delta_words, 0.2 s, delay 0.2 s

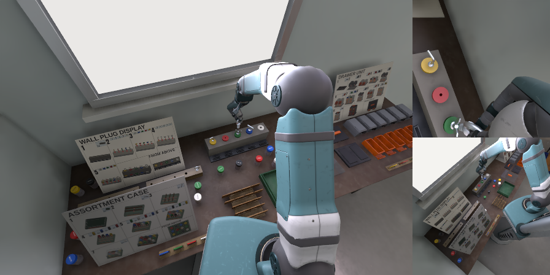R 159 679 581, 40 90 -18, -57 40 72, 0, tips 15 40 124, 17 51 125, 6 45 64. Base. Camera 910, 0 82 58, 100 0 0

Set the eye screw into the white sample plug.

R right 63 up 1 away 33 tipaway 9 cw 27 tipleft 7t500505499i501494498m500500500 B500500500
